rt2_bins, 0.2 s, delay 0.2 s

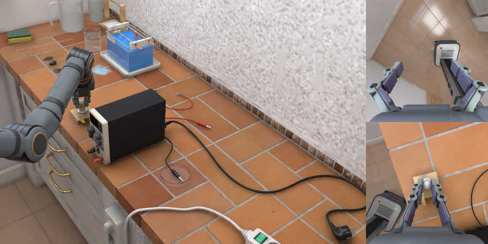R 695 -290 59, 36 18 -91, 45 -89 0, 18. L 402 338 267, 0 0 -100, 0 -100 0, 106. Camera -479 -742 908, 80 7 -60, 13 -99 5

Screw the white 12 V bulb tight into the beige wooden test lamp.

0 128 129 128 129 128 99 217 128 128 128 128 128 128 0
